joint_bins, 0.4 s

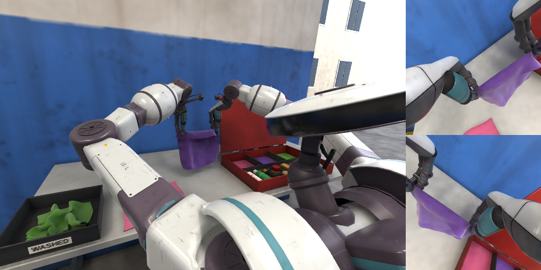R joints 139 39 -82 83 78 -80 39, 899 -172 1088, -5 2 -100, 99 11 -5, 0, tips 21 48 154, 27 68 155, 4 62 155. L joints 137 27 -79 81 72 -84 48, 898 35 1088, -5 -1 -100, -99 10 5, 2, tips 22 -44 154, 31 -67 155, 6 -66 155. Torso joints 279. Base. Camera -59 343 1361, 87 -40 -28, -41 -91 2

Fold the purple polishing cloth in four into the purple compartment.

128 128 128 128 128 128 128 0 128 128 128 128 128 128 128 128 128 128 128 128 128 128 128 128 0 128 128 128 128 128 128 128 128 128 128 128 128 128
